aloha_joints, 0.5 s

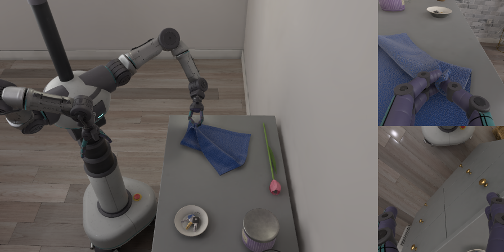R joints 156 18 46 111 -32 -67 -36, 268 -74 181, 0 0 -100, 0 100 0, 83, tips 0 -50 96, 8 49 97, -8 49 97. L joints 161 68 -27 103 40 -45 -49, 329 310 57, 63 -69 -36, -73 -68 0, 0, tips 0 4 96, 8 -5 97, -8 -5 98. Torso joints 251. Camera 1026 -302 1009, -54 44 -72, 67 74 -4
[2.813, 1.185, -0.479, 1.795, 0.692, -0.779, -0.859, 0.00, 0.000, 0.004, 0.096, 0.008, -0.005, 0.097, -0.008, -0.005, 0.098, 2.715, 0.308, 0.806, 1.932, -0.560, -1.172, -0.621, 1.00, 0.000, -0.050, 0.096, 0.008, 0.049, 0.097, -0.008, 0.049, 0.097, 0.251]

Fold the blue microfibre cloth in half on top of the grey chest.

[2.588, 1.179, -0.314, 1.477, 0.564, -1.143, -0.729, 0.00, 0.000, -0.026, 0.068, 0.008, 0.021, 0.078, -0.008, 0.024, 0.078, 2.717, 0.308, 0.807, 1.930, -0.559, -1.174, -0.622, 1.00, 0.000, -0.050, 0.096, 0.008, 0.049, 0.097, -0.008, 0.049, 0.097, 0.250]
